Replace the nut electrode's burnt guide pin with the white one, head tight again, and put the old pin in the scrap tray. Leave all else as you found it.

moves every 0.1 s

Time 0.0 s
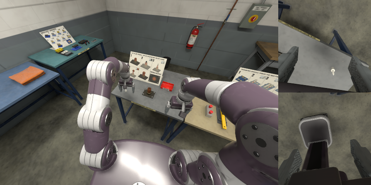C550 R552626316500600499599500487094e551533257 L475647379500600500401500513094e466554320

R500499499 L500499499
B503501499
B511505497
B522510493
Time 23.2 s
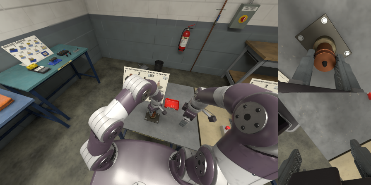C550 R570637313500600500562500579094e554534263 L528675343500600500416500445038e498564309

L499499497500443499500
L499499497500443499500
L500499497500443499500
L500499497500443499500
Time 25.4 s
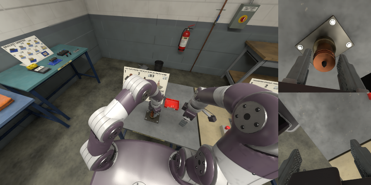C550 R570637313500600500562500579094e554534263 L529675343499600500535500406049e498564310

L499500498500556500500
L499499499500558499500
L499499500500557499500
L499499499500557500500
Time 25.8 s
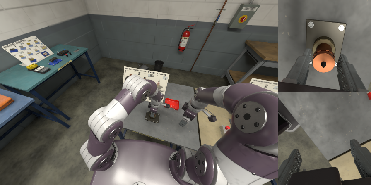C550 R570637313500600500562500579094e554534263 L528675343500600500455500411049e498564310

L499499499500557500500
L499499499500557500500
L499499499500557500500
L499499499500557500500
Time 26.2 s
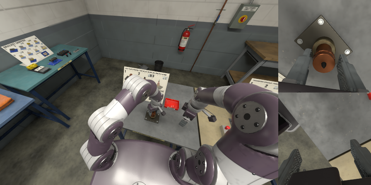C550 R570637313500600500562500579094e554534263 L528675342500600500403500474049e498564310

L499499499500557500500
L499499499500557500500
L499499499501557500500
L499499499501557500500
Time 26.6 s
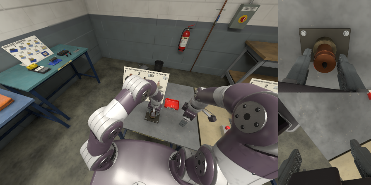C550 R570637313500600500562500579094e554534263 L528675342500600500416500554049e498564309

L499500499500557500500
L499500499500557500500
L499499500500557500500
L499499499500557500500
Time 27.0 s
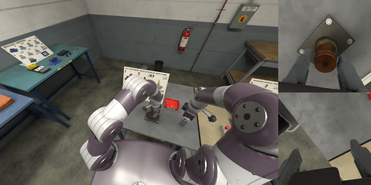C550 R570637313500600500562500579094e554534263 L528675343500600500484500599049e498564309

L499499499500558500500
L499499499501557500500
L499499499501557500500
L499499499500557500500
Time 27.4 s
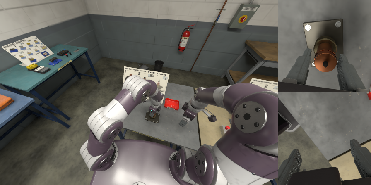C550 R570637313500600500562500579094e554534263 L528675343500600500563500578049e498564309

L499499499500557500500
L499500499500552500500
L499500499500532500500
hold
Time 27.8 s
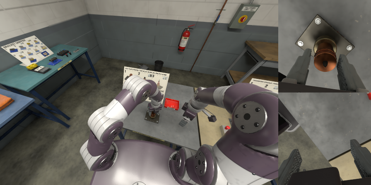C550 R570637313500600500562500579094e554534263 L528675342499600499598501520049e498565310

hold
L499499499501500499477
hold
L499499499500500500500
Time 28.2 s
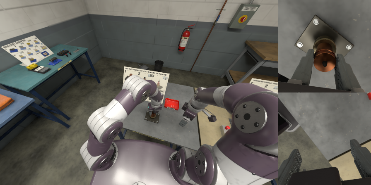C550 R570637313500600500562500579094e553534263 L528675342500600500598500518039e497564309

hold
L499499499500494500500
L499499499500474500500
L499499499500454500500
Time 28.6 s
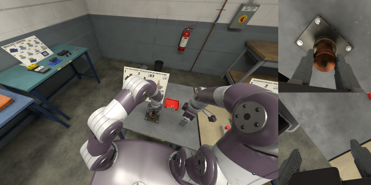C550 R570637313500600500562500579094e554534263 L529675343500600500594500534039e498564309

L498499499500445500500
L498499499500443500500
L498499499499443500500
L498499498499443500500
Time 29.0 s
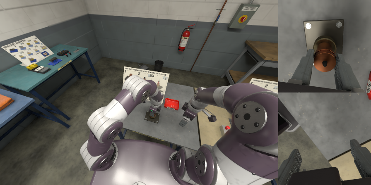C550 R570637313500600500562500578094e553534263 L528675343500600500540500592039e497564309

L498499498499443500500
L498499498499443500500
L498499498499442500500
L498499497499442500500
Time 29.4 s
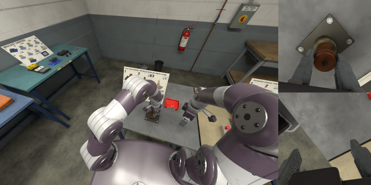C550 R570637313500600500562500579094e553534263 L529675343500600501458500591039e497564309

L498499497499443500500
L498499497499443500500
L498499497499443499500
L498499497499443499500
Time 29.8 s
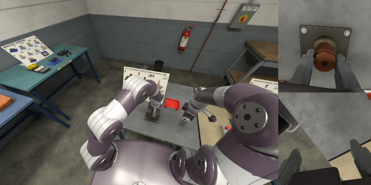C550 R570637313500600500562500579094e553534263 L529675343500600501405499530039e498564309

L498499496499443499500
L499499496499443499500
L499499496499443499500
L499499496499443499500
